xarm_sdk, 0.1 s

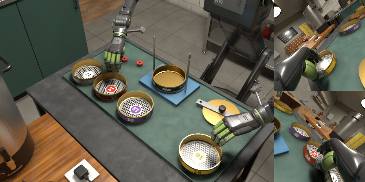R 649 -187 76, 34 22 -92, 76 50 40, 33, tips 15 23 124, 21 71 126, 4 71 126, -12 71 122, -28 74 109. L 646 369 80, 35 -21 -91, -78 47 -41, 34, tips 15 -22 124, 21 -71 125, 5 -71 125, -13 -71 121, -27 -74 109. Camera 1241 614 899, -47 -54 -70, -73 68 -3
right.set_servo_cartesian([648.7, -186.6, 76.4, 156.2, 0.0, 123.5])
right.set_gripper_position(291)
right.move_thumb(14.6, 22.9, 124.3)
right.move_index(20.9, 70.6, 125.8)
right.move_middle(4.1, 71.1, 125.6)
right.move_ring(-12.4, 71.5, 121.7)
right.move_little(-27.5, 73.5, 109.0)
left.set_servo_cartesian([645.9, 369.1, 80.1, -155.7, -0.1, -120.9])
left.set_gripper_position(302)
left.move_thumb(14.6, -22.2, 123.9)
left.move_index(20.9, -71.3, 125.1)
left.move_middle(4.5, -71.3, 125.0)
left.move_ring(-12.7, -71.3, 121.4)
left.move_little(-27.3, -73.6, 109.2)

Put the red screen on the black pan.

right.set_servo_cartesian([647.3, -187.8, 59.3, 155.8, 0.2, 123.0])
right.set_gripper_position(295)
right.move_thumb(14.7, 22.7, 124.4)
right.move_index(20.9, 70.9, 125.9)
right.move_middle(4.1, 71.3, 125.6)
right.move_ring(-12.4, 71.7, 121.7)
right.move_little(-27.5, 73.4, 109.0)
left.set_servo_cartesian([645.8, 369.3, 80.0, -155.7, -0.1, -120.9])
left.move_thumb(14.5, -22.3, 123.9)
left.move_little(-27.3, -73.1, 109.0)
